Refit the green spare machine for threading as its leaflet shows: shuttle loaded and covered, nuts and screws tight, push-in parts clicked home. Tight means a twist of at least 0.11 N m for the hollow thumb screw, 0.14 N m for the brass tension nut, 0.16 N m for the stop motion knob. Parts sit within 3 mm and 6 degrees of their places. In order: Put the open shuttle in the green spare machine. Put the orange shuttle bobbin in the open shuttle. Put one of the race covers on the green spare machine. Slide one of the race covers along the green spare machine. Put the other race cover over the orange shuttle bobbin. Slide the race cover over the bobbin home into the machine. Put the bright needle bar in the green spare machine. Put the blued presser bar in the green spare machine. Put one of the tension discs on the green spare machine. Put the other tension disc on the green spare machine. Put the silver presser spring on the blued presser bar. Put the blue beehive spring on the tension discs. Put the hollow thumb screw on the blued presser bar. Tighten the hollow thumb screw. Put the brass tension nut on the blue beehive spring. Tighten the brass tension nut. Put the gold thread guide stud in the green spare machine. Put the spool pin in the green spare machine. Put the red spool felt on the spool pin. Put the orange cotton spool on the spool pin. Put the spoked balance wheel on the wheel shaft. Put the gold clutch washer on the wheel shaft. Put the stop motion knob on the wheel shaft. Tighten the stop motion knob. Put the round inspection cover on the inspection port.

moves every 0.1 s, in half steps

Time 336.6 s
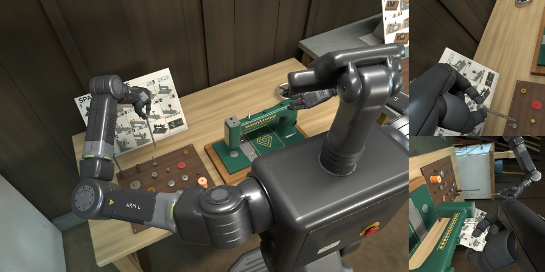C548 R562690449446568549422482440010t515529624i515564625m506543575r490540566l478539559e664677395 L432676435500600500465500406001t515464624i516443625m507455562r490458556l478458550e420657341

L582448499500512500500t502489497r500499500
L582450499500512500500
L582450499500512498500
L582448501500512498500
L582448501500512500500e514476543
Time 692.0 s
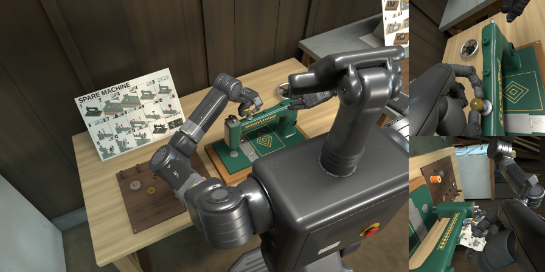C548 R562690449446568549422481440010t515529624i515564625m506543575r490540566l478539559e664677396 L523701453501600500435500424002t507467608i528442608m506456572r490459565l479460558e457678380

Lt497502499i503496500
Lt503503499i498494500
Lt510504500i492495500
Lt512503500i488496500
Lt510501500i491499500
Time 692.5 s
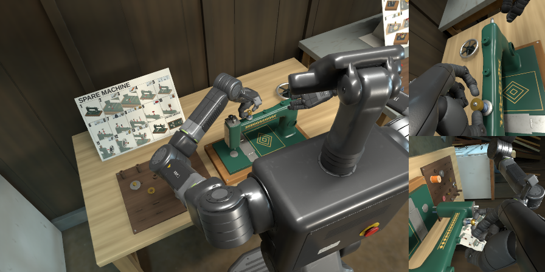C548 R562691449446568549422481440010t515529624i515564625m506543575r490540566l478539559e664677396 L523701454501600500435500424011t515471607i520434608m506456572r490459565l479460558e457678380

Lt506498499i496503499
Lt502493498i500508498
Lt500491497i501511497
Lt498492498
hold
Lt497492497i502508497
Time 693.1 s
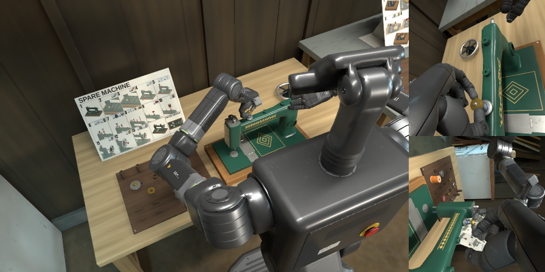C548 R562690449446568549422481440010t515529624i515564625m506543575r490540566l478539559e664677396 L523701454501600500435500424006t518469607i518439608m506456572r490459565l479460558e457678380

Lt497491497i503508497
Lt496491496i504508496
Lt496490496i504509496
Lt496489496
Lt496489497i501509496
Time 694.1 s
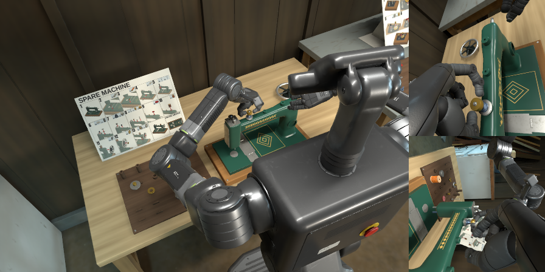C548 R562691449446568549422481440010t515529624i515564625m506543575r490540566l478539559e664677396 L523702454501600500435500424005t505468607i530439608m506456572r490459565l479460558e457678380

Lt507503500i494495500
Lt511504500i489495500
Lt512503500i490497500
Lt508499500i494501500
Lt503495499i498506499
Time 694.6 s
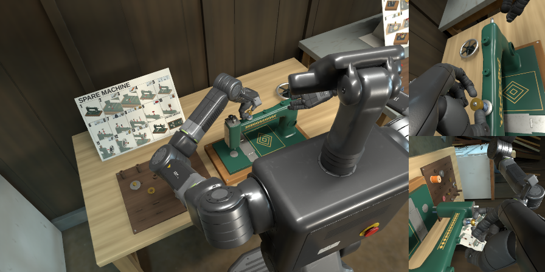C548 R562690449446568549422481440010t515529624i515564625m506543575r490540566l478539559e664677396 L523701454501600500435500424010t519471606i518435608m506456572r490459565l479460558e457678380

Lt501491498i501510498
Lt498491497i501510497
hold
Lt498492497i502508497
Lt497492497i503508497
Lt496491497
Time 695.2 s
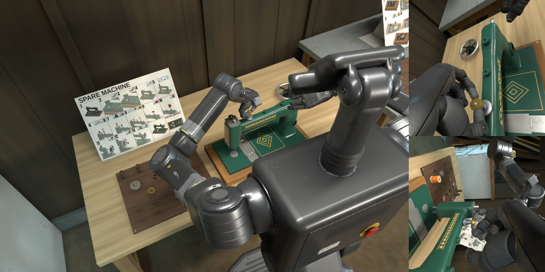C548 R562690449446568549422481440010t515529624i515564625m506543575r490540566l478539559e664677396 L523701454501600500435500424006t517469607i520439608m506456572r490459565l479460558e457678380

Lt496490496i504509496
Lt496490496
Lt496489496i502509496
Li500508497
Lt498491497i499506497
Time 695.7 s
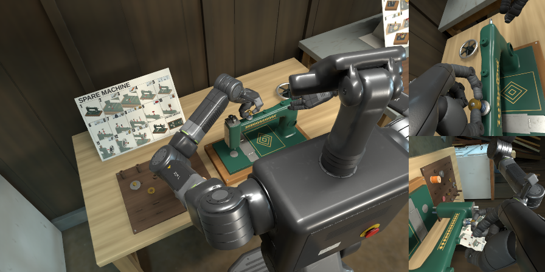C548 R562690449446568550422481440010t515529624i515564625m506543575r490540566l478539559e664677396 L523701453501600500435500424002t512467607i526444608m506456572r490459565l479460558e457678380

Lt497495498i501502499
Lt493500499i503497500
Lt492502499i504495501
Lt497502499i502494501
Lt504503500i496494501
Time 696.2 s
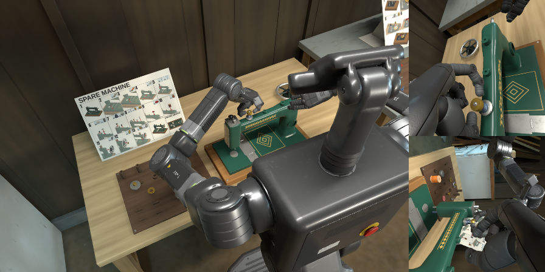C548 R562691449446568549422481440010t515529624i515564625m506543575r490540566l478539559e664677396 L523702454501600500435500424006t505469606i529439608m506456572r490459565l479460558e457678380

Lt510503500i491494500
Lt511503500i489496500
Lt499500500i501500500
Lt502502500i499499500m500500502r500500501
Lt503502500i498499499l500501501
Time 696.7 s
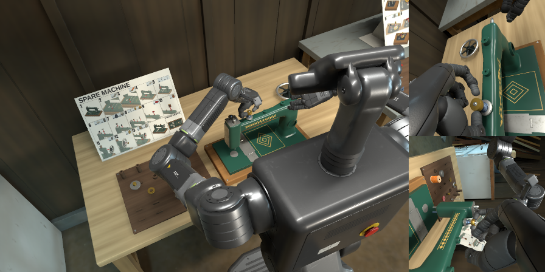C548 R562690449446568549422481440010t515529624i515564625m506543575r490540566l478539559e664677396 L523701454501600500435500424011t512471607i523434609m506456572r490459565l479460558e457678380

Lt505501500i495499499
Lt502503500i497497500
Li498498500
L500500496
hold
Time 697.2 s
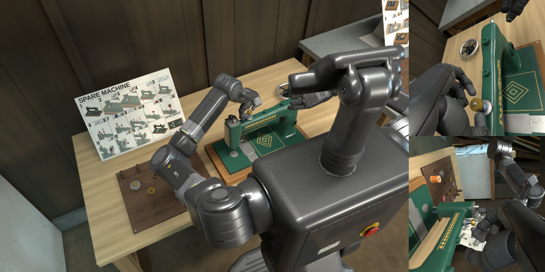C548 R562690449446568549422481440010t515529624i515564625m506543575r490540566l478539559e664677396 L523702453501600500435500424016t517475607i517431608m506456574r490459566l479461559e457678380

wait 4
L498500498
hold
hold
L500500498
hold
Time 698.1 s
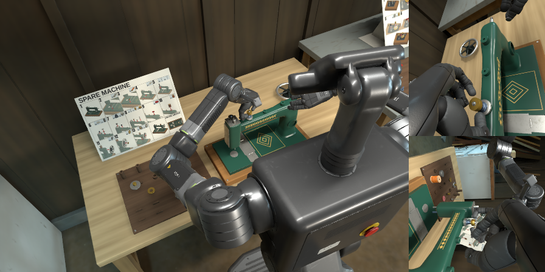C548 R562690449446568549422481440010t515529624i515564625m506543575r490540566l478539559e664677396 L523702454501600500435500424016t517475607i517431608m506456574r490459566l479461559e457678379

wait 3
L498500498
hold
L498500496
hold
hold
L498496498
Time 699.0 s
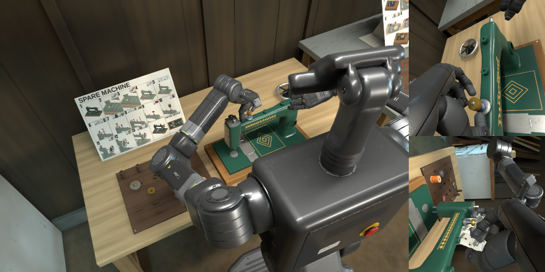C548 R562690449446568549422481440010t515529624i515564625m506543575r490540566l478539559e664677396 L523703453501600500435500424016t517475607i517431608m506456574r490459566l479461559e457678379

L498494498
hold
L500494498
L500494498
L500492498
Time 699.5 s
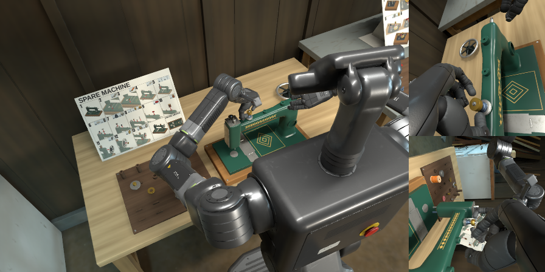C548 R562690449446568549422481440010t515529624i515564625m506543575r490540566l478539559e664677396 L523702454501600500435500424016t517475607i517431608m506456574r490459566l479461559e457678380

hold
hold
hold
Lt501495500i501505500
hold
Li501505500
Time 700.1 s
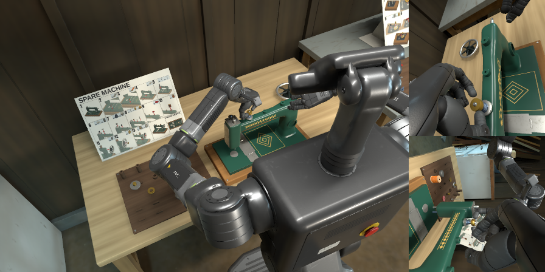C548 R562690449446568549422481440010t515529624i515564625m506543575r490540566l478539559e664677396 L523701454501600500435500424011t517472607i518435608m506456574r490459566l479461559e457678380

Lt500498500i500505500
Lt500498500i500505500
Lt499503500i500505500
Lt500501499i500502499
Lt500497498i501504497m500500498r500500498l500499499
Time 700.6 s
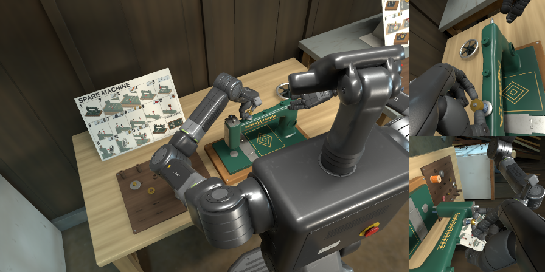C548 R562691449446568549422481440010t515529624i515564625m506543575r490540566l478539559e664677396 L523701454501600500435500424009t517472607i518439609m507456574r490459566l479461559e457678380

Lt501493497i501506496m500500497r500500497l501500497
Lm500500497
Lt500493498i501508497m500500497r500500497l501499497
Lm500500497r499500497l501500497
Lm500500497
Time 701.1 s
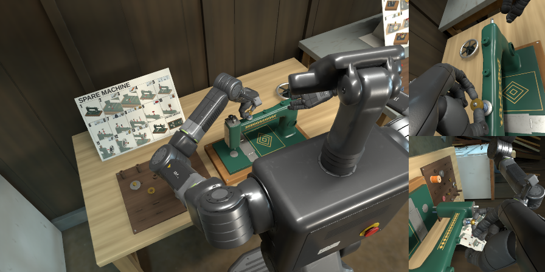C548 R562690449446568549422481440010t515529624i515564625m506543575r490540566l478539559e664677396 L523701454501600500435500424006t517469607i518439608m507456569r490459561l480461555e457678380

Lt501494497m500500497r500500497l500500498
hold
Lm500500497r500499497l500499498
hold
hold
Lm500499498r500499498l500499499
hold
hold
Lr499499499l500499499
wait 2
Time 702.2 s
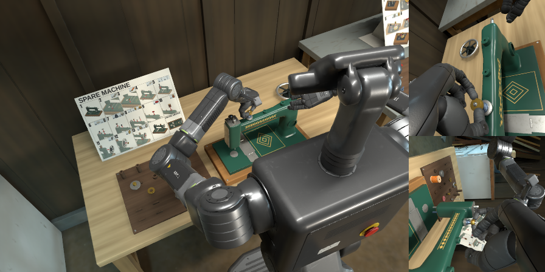C548 R562690449446568549422481440010t515529624i515564625m506543575r490540566l478539559e664677396 L523701454501600500435500424007t518469607i518439608m507455563r490458556l478458551e457678380

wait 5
L498498498
hold
hold
L498498498500506500500
L498498498500520500500
L500498498500530500500
L500498498502532500500
L498498498502532500500
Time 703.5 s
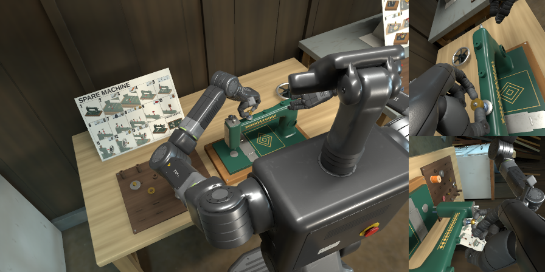C548 R562690449446568549422481440010t515529624i515564625m506543575r490540566l478539559e664677396 L523701454500600500423500436007t519469607i518439609m507455563r490457556l478458551e458676381

L498498498500532500500
L498498496500532500500
L498498496500532500500
L498498496500532500500
L498498498500532500500
